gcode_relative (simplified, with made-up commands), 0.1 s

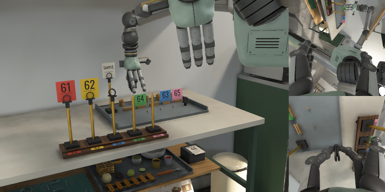R 602 -295 188, -2 4 -100, -66 75 4, 11, tips 0 -16 145, 23 91 139, 0 12 147, -23 82 143. L 207 367 495, 11 -87 -47, 24 -44 87, 126, tips 0 76 145, 23 -74 147, 0 -74 147, -23 -74 147. Base. Camera 101 1000 527, 31 -91 -27, -95 -31 -3

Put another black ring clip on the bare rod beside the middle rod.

T1 G91 G1 X1.9 Y14.8 Z11.0 A0.0 B0.5 C0.0 S0.0
